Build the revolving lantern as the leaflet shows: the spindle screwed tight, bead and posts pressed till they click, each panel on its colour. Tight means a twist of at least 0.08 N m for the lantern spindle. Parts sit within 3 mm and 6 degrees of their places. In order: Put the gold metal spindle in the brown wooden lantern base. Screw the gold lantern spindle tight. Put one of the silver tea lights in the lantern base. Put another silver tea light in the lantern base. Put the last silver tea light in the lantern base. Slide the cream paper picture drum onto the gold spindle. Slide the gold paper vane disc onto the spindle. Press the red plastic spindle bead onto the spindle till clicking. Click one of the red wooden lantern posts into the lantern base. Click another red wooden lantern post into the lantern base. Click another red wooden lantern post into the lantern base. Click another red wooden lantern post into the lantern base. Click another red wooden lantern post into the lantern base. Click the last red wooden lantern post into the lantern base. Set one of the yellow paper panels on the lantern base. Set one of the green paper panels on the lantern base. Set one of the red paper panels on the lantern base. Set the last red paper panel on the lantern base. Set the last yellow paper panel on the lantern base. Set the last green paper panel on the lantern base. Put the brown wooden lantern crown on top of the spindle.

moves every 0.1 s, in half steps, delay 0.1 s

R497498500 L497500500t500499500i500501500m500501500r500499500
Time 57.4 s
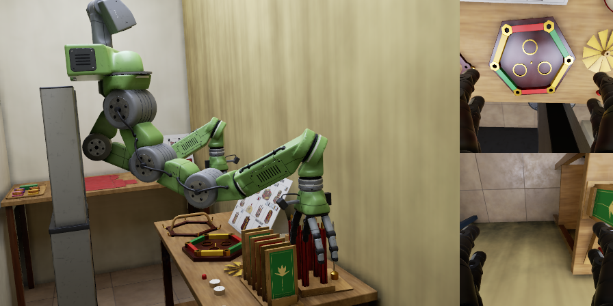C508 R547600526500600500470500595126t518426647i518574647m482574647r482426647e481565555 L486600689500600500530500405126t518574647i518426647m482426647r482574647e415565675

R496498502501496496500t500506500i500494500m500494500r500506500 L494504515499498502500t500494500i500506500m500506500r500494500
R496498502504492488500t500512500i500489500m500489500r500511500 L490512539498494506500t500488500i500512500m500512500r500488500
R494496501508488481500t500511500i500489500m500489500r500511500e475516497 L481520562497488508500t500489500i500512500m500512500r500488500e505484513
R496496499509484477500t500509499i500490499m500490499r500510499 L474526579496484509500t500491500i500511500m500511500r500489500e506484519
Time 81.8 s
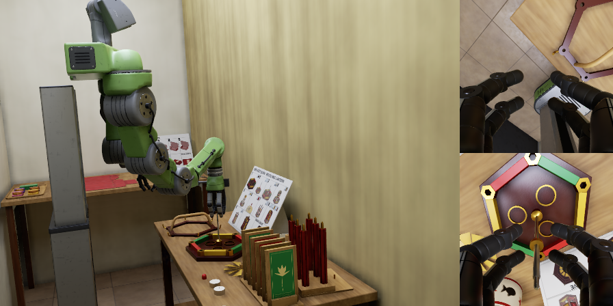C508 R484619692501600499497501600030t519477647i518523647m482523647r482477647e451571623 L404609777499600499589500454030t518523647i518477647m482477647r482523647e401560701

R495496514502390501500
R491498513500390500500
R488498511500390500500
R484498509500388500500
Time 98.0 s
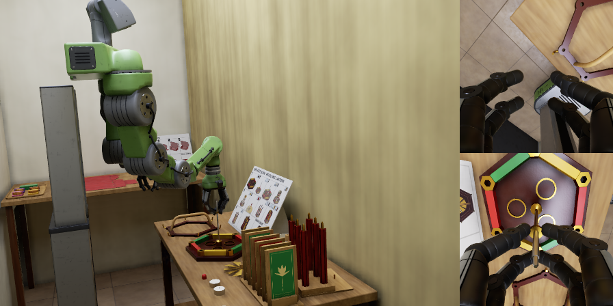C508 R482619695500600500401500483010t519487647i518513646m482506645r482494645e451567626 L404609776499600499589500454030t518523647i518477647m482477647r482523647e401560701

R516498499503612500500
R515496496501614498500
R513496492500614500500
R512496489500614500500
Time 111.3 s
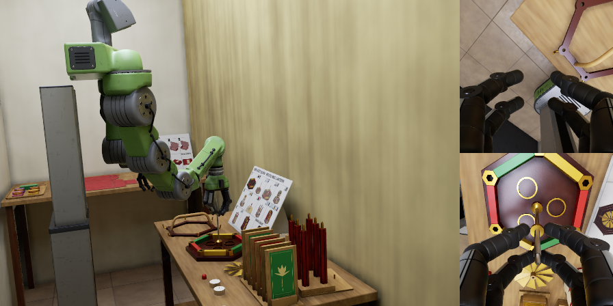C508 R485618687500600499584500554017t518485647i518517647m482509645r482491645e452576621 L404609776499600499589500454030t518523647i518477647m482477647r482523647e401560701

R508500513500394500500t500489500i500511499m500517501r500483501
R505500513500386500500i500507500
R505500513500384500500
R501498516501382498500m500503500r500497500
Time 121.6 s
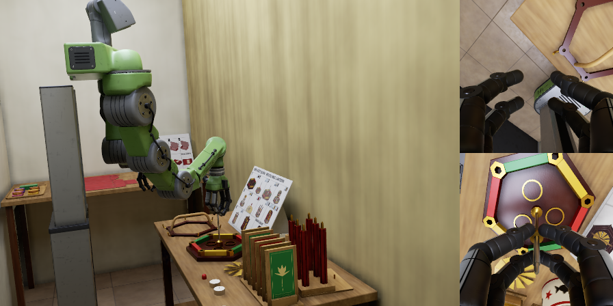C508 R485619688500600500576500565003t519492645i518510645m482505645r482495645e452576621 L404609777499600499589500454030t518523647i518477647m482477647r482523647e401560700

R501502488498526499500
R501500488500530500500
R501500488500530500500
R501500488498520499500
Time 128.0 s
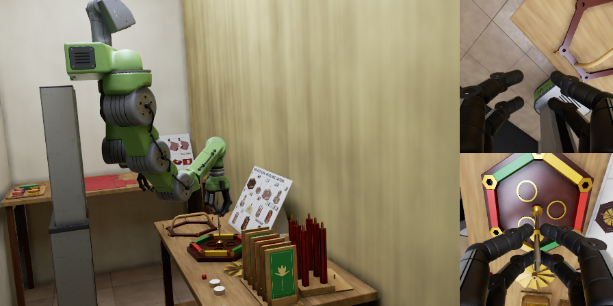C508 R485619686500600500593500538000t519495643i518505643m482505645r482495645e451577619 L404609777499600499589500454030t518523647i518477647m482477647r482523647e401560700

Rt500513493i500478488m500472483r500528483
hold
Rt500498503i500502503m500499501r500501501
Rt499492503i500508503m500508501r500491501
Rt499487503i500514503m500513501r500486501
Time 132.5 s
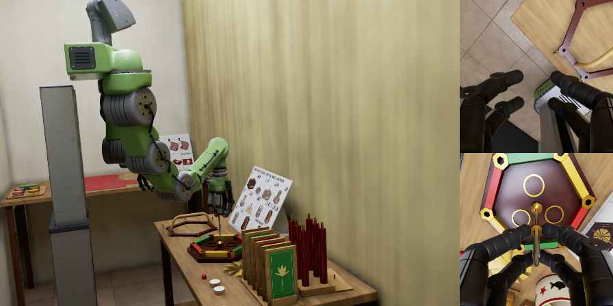C508 R488619684500600500574500567010t518488646i518514646m482507646r482497646e452577618 L404609776499600499589500454030t518523647i518477647m482477647r482523647e401560701

R494498491500538500500
R495498494500530500500
R496498495500518500500
Rt501511495i500484493m500484492r500517491
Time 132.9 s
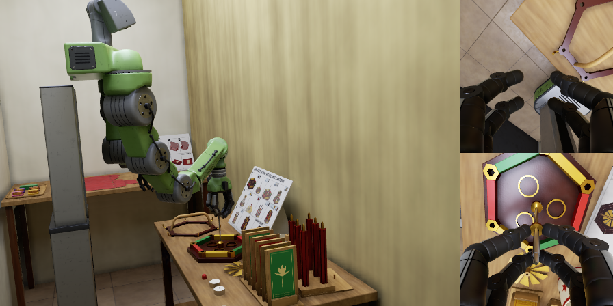C508 R487619683500600500587500550010t518488646i518513646m482507646r482497646e451578617 L404609776499600499589500454030t518523647i518477647m482477647r482523647e401560701

Rt501506498i500491497m500490496r500511495
hold
Rt500505498i500492497m500492496r500509496
Rt500502499i500497499m500497499r500503499
Rt500500499i500500499m500500499r500500499
Rt500499500i500501500m500501500r500499500
R498496499t500498500i500501500r500498500
R498480499t500498500i500502500m500502500r500498500
R497462500t500494500i500505500m500507500r500493500
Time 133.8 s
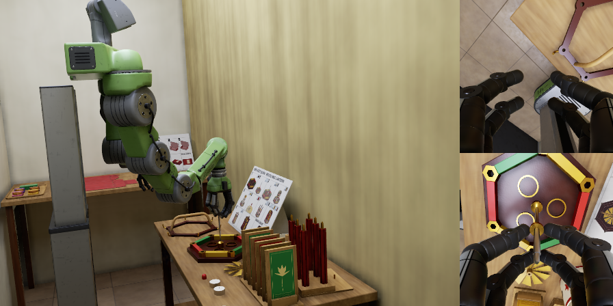C508 R487619683500600499587500549015t518485646i518516646m482509647r482494647e452577618 L404609776499600499589500454030t518523647i518477647m482477647r482523647e401560701

R497452498t500489500i500511500m500515500r500482500
R498448496t500485500i500515500m500518500r500478500
R498446496t500490500i500511500m500514500
R500444497t500496500i500505500r500490500
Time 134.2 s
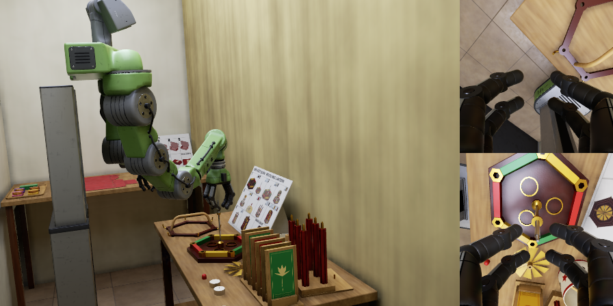C508 R487608683500600500587500549040t518472646i518528646m482524647r482477647e452573619 L404609776499600499589500454030t518523647i518477647m482477647r482523647e401560701

R497450498500494500500
R497460498500490500500i500499500
R497476500m500501500
hold
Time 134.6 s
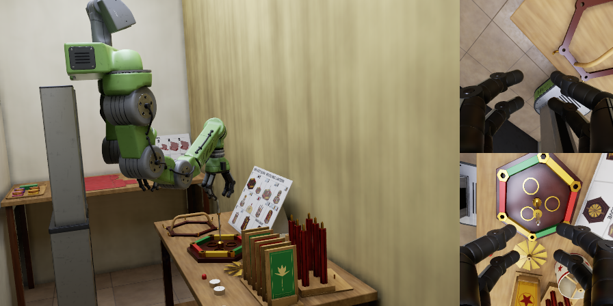C508 R487599683500600500585500553044t518470646i518530646m482529647r482470647e452565619 L404609776499600499589500454030t518523647i518477647m482477647r482523647e401560701

R498498499500498500500
hold
R500498497500500500500
hold
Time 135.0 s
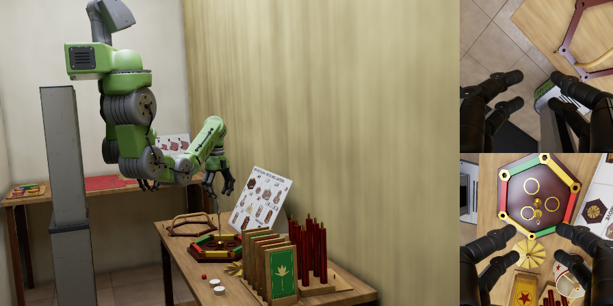C508 R487599683500600500584500554044t518470646i518530646m482530647r482470647e452564620 L404609776499600499589500454030t518523647i518477647m482477647r482523647e401560701

hold
B498505500
B493514500
B488525500
B484534500
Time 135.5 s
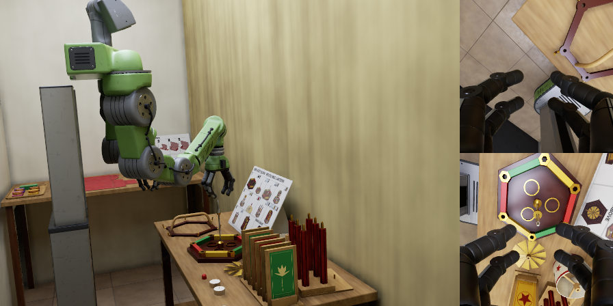C508 R485599685500600500584500554044t518470646i518530646m482530647r482470647e448564624 L402609778499600500589501454030t518523647i518477647m482477647r482523647e397560705

B481541500
B478548500
R497500500 B477552500
B476553500
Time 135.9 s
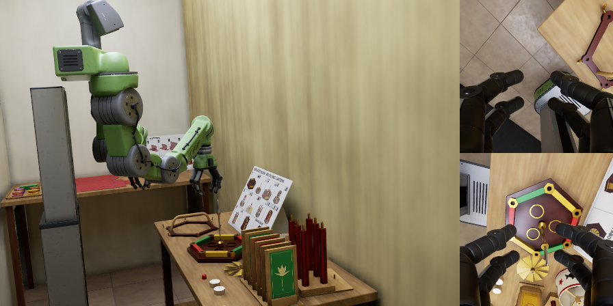C508 R470599701500600500584500554044t518470646i518530646m482530647r482470647e434564640 L387609795500600499589500454030t518523647i518477647m482477647r482523647e382560721

B476552500
B477551500
B479547500
B481540500
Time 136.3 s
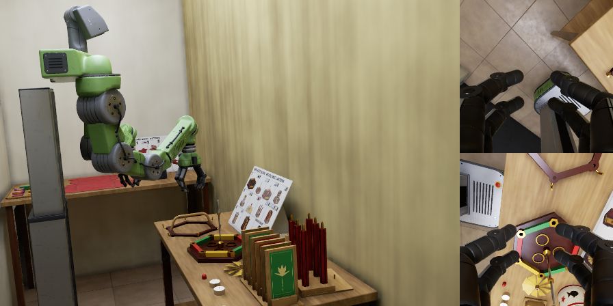C508 R453599720500600500584500554044t518470646i518530646m482530647r482470647e418564658 L371609813500600499589500454030t518523647i518477647m482477647r482523647e366560739

B484533500
B489524500
B494514500
hold
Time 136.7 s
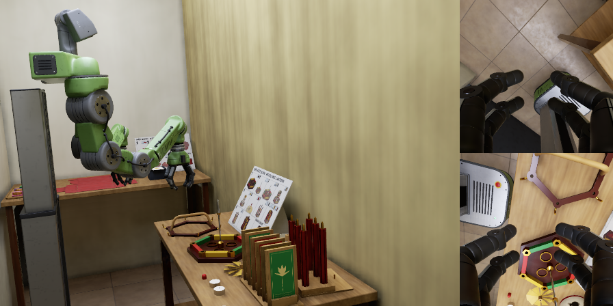C508 R443599730500600499584500554044t518470646i518530646m482530647r482470647e410564666 L361610824500600499589500454030t518523647i518477647m482477647r482523647e358560747

hold
hold
hold
hold
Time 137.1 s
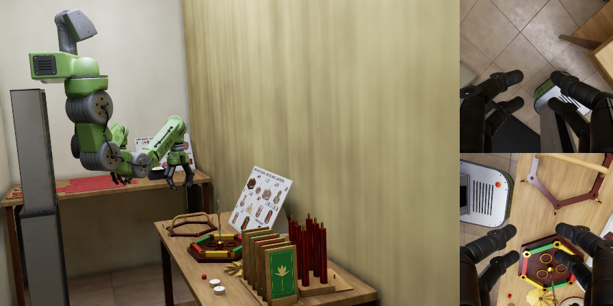C508 R444599729500600500584500554044t518470646i518530646m482530647r482470647e410564667 L362609823499600499589500454030t518523647i518477647m482477647r482523647e358560748

R502508480
R514518451500502500500
R525526425500506500500
R531532410500506500500
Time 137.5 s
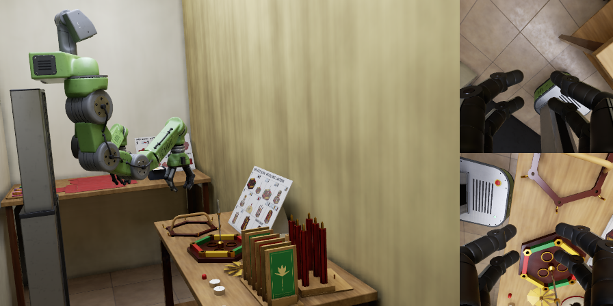C508 R446601724500600500585500553044t518470646i518530646m482530647r482470647e409568660 L361610824500600499589500454030t518523647i518477647m482477647r482523647e358560748

R536536403500506500500
R538536404500506500500 L500498497
R534536406498506499500
R531534407498506499500
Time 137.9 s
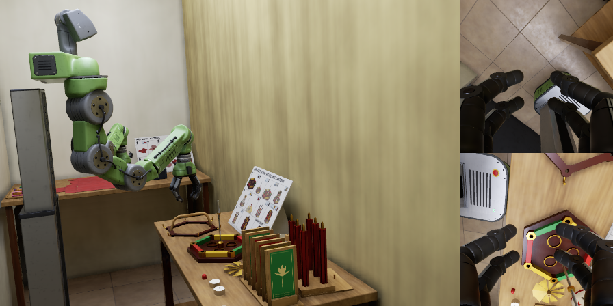C508 R454609704500600501587500549044t518470646i518530646m482530647r482470647e407575647 L362609823499600499589500454030t518523647i518477647m482477647r482523647e358560748

R531534407497506500500
R533536404497506500500
R536536403500506500500
R537536401500506500500
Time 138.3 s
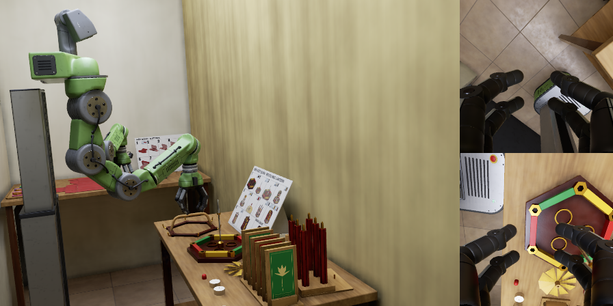C508 R461617684500600500589500545044t518470646i518530646m482530647r482470647e404580637 L361609824500600499589500454030t518523647i518477647m482477647r482523647e358560748

R536536403498506499500
R536536403498506499500
R533534401498506499500
R530534397498506499500
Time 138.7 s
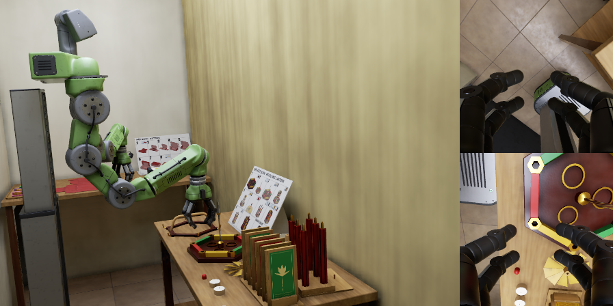C508 R470624663499600501591500541044t518470646i518530646m482530647r482470647e402584631 L362609824500600499589500454030t518523647i518477647m482477647r482523647e358560748

R530536397498506499500
R528536397498506499500
R520534397498506499500
R514534393498506499500
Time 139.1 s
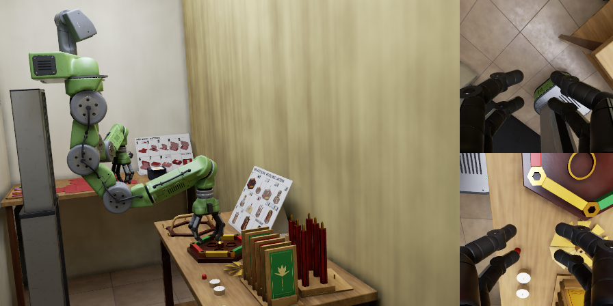C508 R476632641499600501593500537044t518470646i518530646m482530647r482470647e402586627 L362609823500600499589500454030t518523647i518477647m482477647r482523647e358560748

R511532393498506499500
R510530395498506499500
R509530399498506499500
R508534408498506499500
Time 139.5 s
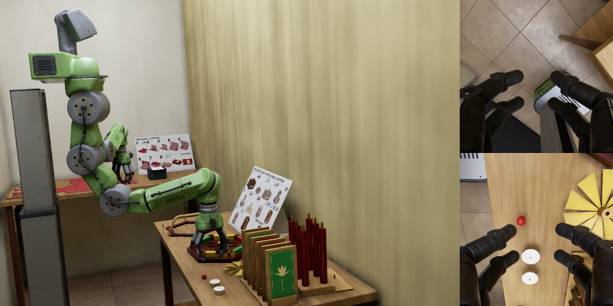C508 R479639619499600501595500532044t518470646i518530646m482530647r482470647e403587623 L361609823500600499589500454030t518523647i518477647m482477647r482523647e358560748

R507532437
R503526468
R499518487
R498510496
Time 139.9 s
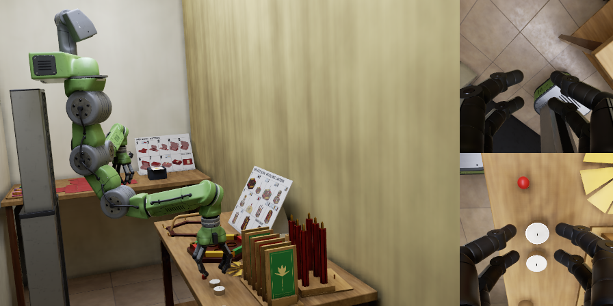C508 R480646608500600501595500530044t518470646i518530646m482530647r482470647e404587621 L362609823499600499589500454030t518523647i518477647m482477647r482523647e358560748

hold
R498500499
hold
hold
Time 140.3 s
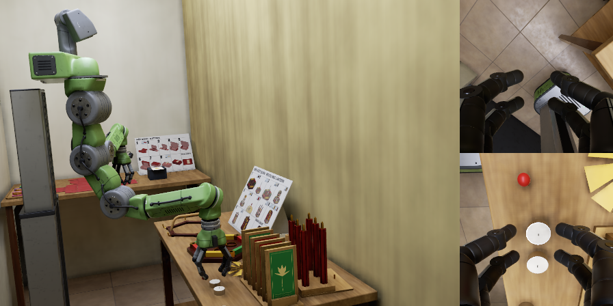C508 R480647607500600500595500530044t518470646i518530646m482530647r482470647e404587621 L362609823499600499589500454030t518523647i518477647m482477647r482523647e358560748

R501514498t500502500i500498500m500497500r500503500
R501528498t500504500i500495500m500495500r500505500
R501532498t500504500r500505500
R497528498t500504500i500495500m500495500r500505500
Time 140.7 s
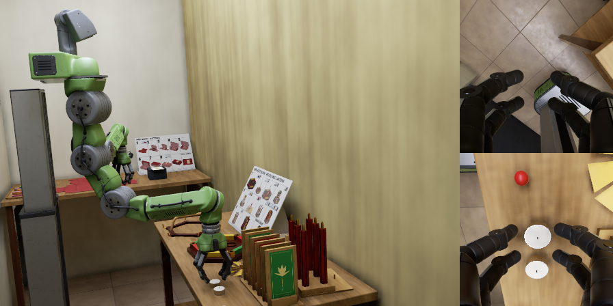C508 R480652607500600500595500531037t518474646i518526646m482526647r482474647e405588621 L362609823499600499589500454030t518523647i518477647m482477647r482523647e358560748

R497518498t500504500i500496500m500495500r500505500
R497508500t500504500i500496500m500495500r500505500
Rt500504500i500496500m500495500r500505500
Rt500504500i500496500m500495500r500505500
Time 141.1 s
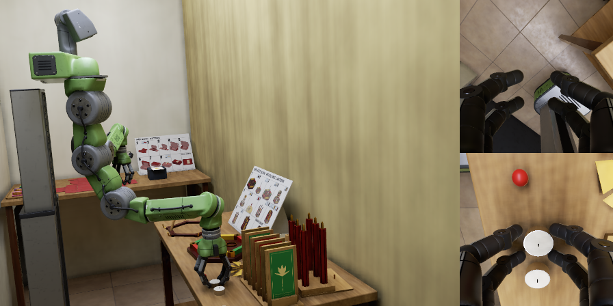C508 R480654607500600500595500530027t518478646i518522646m482521647r482480647e404588621 L362609823499600499589500454030t518523647i518477647m482477647r482523647e358560748

Rt500504500i500496500m500495500r500505500
Rt500504500i500496500m500495500r500505500
Rt500504500i500496500m500495500r500505500
Rt500499500i500495500m500499500r500505500
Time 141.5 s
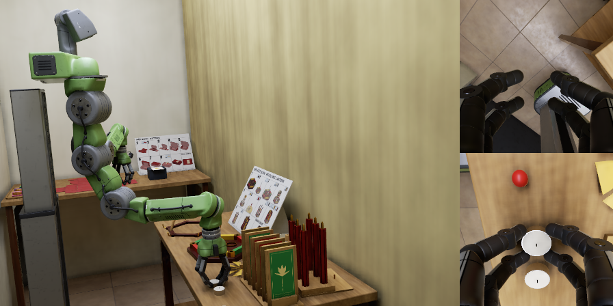C508 R480654607500600500595500530019t518483646i518518647m482516647r482485647e404588621 L362609823499600499589500454030t518523647i518477647m482477647r482523647e358560748

R498500499t500502499i500496498m500496498r500504498
Rt500506498i500492497m500491496r500508496
Rt500510496i500488495m500487494r500512494
Rt500509497m500489496
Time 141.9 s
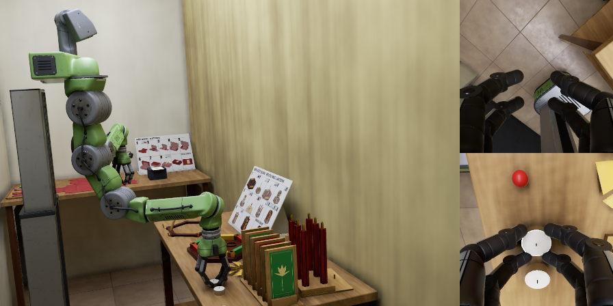C508 R480654607500600500595500530017t518484646i518517646m482512645r482487645e404588621 L362609823499600499589500454030t518523647i518477647m482477647r482523647e358560748

R500490500i500488495m500491497r500510496
R500480500m500493498r500507498
R498468499m500494498
R497460500
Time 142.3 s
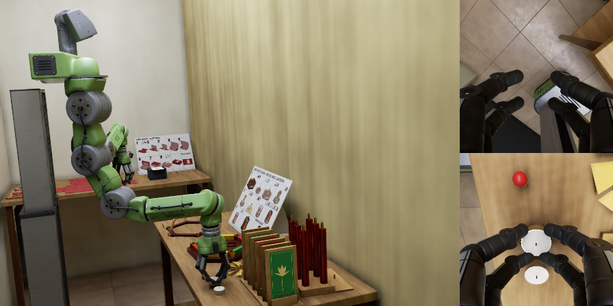C508 R480650608500600500595500531016t519484646i518516646m482510645r482489645e404588621 L362609823499600499589500454030t518523647i518477647m482477647r482523647e358560748

R500458500
R500462500
R498476499
hold
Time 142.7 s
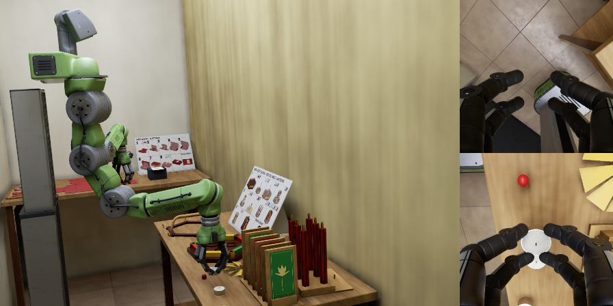C508 R480643608500600500595500530017t519484646i518516646m482511645r482489645e404587621 L362609823499600499589500454030t518523647i518477647m482477647r482523647e358560748

hold
hold
R497500522497496500500
R492500546496492499500
R486498569497488498500
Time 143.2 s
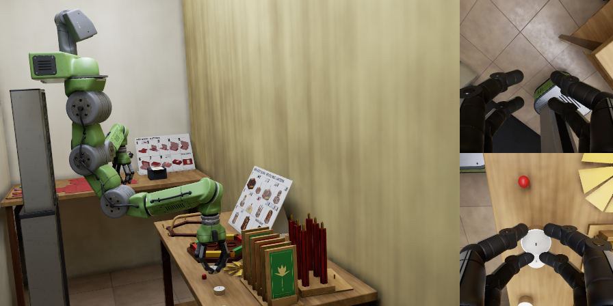C508 R480643611500600499595501532017t519484646i518516646m482511645r482489645e403587623 L362609823499600499589500454030t518523647i518477647m482477647r482523647e358560748

R482496582497484498500
R479494593495482497500
R480496598495480497500i501488496m501495499
R478496602497480498500
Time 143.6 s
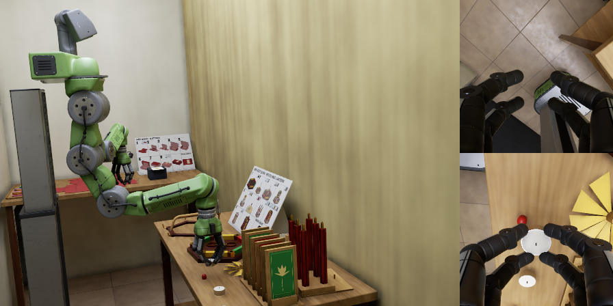C508 R476642629502600495590500543017t519484646i518516646m482511645r482489645e398588626 L361609823499600499589500454030t518523647i518477647m482477647r482523647e358560748

R477496603497478498500
R475494602497478498500
R475492602497478498500
R476492600496478495500t499508497i501487495m501494498r501506498
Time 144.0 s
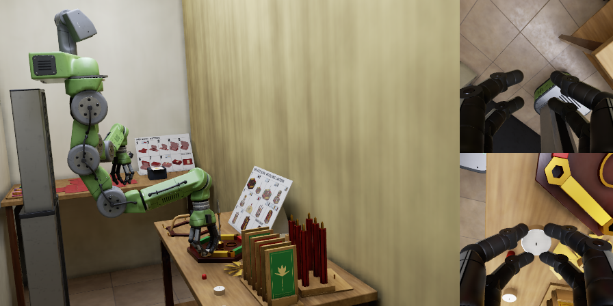C508 R471641651505599491582501557017t519484646i518517646m482511646r482489645e397588629 L362609824499600499589500454030t518523647i518477647m482477647r482523647e358560748

R476494600496476495500
R482496599498476496500i501487495m501495498r501506498
R491498601498478496500i501487495m501495497r501507497
R509498596498480496500i501487495m501495497r501507497
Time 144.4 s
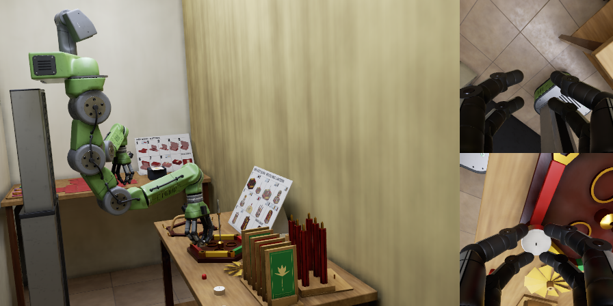C508 R467640673511599489571500570017t519484646i518516646m482511646r482489645e400587635 L361609824499600499589500454030t518523647i518477647m482477647r482523647e358560748

R524498588498484496500i501487495m501495498r501506498
R535504573500488497500i501487495m501495498r501506498
R536510557501490498500i501487495m501495499r501506498
R524518532i501487495m501495498r501506498
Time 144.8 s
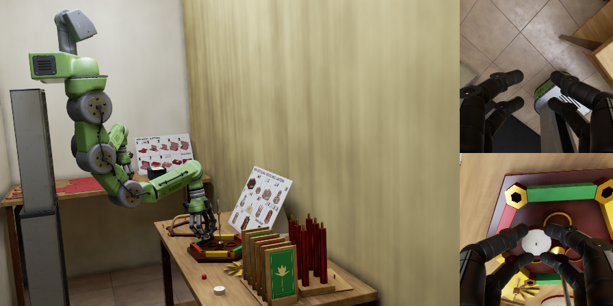C508 R472641691514598487563501578016t519484646i518516646m482511645r482489645e409584646 L362609824499600499589500454030t518523647i518477647m482477647r482523647e358560748

R512522511501498498500i501487495m501495498r501506498
R503518500i501487495m501495498r501506498
R502510497i501487495m502495498r502506497
R501504498i502487495m502495499r502506498
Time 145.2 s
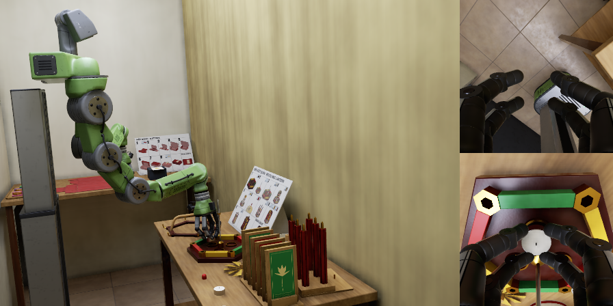C508 R475645695515598487562501579016t519484646i518516646m482511645r482489645e410584648 L361609823499600499589500454030t518523647i518477647m482477647r482523647e358560748

Ri502487495m502495499r502506498
Ri502487495m502495498r502506498
Ri502487495m502495498r502506498
R501500496i502487495m502495498r502506498
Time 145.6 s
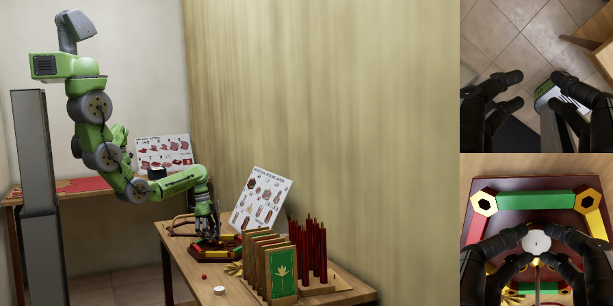C508 R475646695515598488562500579016t519484646i518516646m482511646r482489646e410584648 L362609824499600499589500454030t518523647i518477647m482477647r482523647e358560748

R505506493i502487495m502495498r502506498
R507512493i502487495m502495498r502506498
R506512495i502487495m502495498r502506498
R502508497i502487495m502496499r502506498
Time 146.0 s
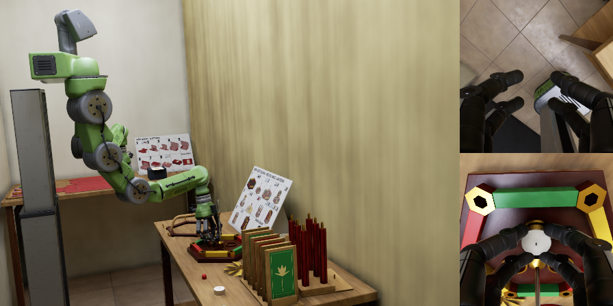C508 R476648694515598488562500579016t519484646i518516646m482511646r482489646e411584648 L362609823499600499589500454030t518523647i518477647m482477647r482523647e358560748

R496506499502500501500i502487495m502496499r502506498
R493504500505500503500i502487495m502495498r502506498
R497502498509500509500i502487495m502495498r502506498
R503504492511500515500i502487495m502495498r502506498
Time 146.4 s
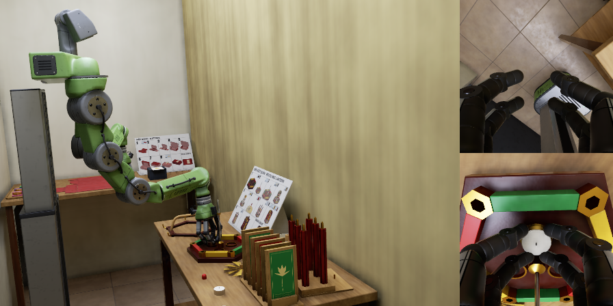C508 R476649694512599491562500579016t519484646i518516646m482511646r482489646e411584647 L361609824499600499589500454030t518523647i518477647m482477647r482523647e358560748

R506504492513500516500i502487495m502495498r502506498
R506504492512500514500i502487495m502495498r502506497
R503504495509500509500i502487495m502496498r502506497
Ri502487495m502496498r502506497
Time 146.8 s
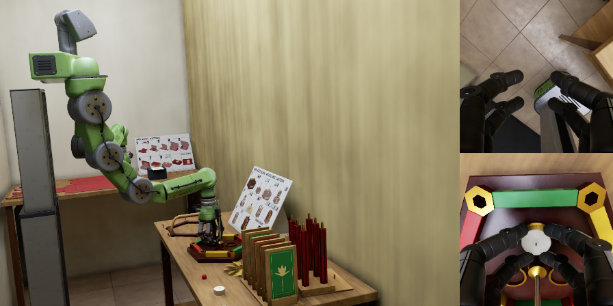C508 R476650694502600499562500579016t519484646i518516646m482511645r482489645e415583646 L361609824499600499589500454030t518523647i518477647m482477647r482523647e358560748

Ri502487495m502496498r502506498
R500502497498500499500i502487495m502496498r502506498
Ri502487495m503496499r503506498
Ri502487495m503496499r503506498
